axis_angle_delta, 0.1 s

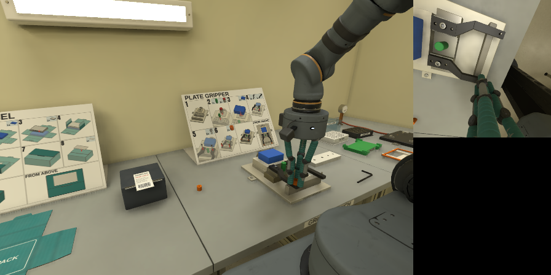R 333 -166 914, 0 0 -100, -46 -89 0, 14. Base. Camera -20 238 1222, 88 -34 -34, -38 -93 -4

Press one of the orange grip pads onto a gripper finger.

position: 0.0 0.0 0.2; rotation: 0.36 0.93 -0.13 0.2; gripper: 0.7
base: 0.0 0.0 0.0
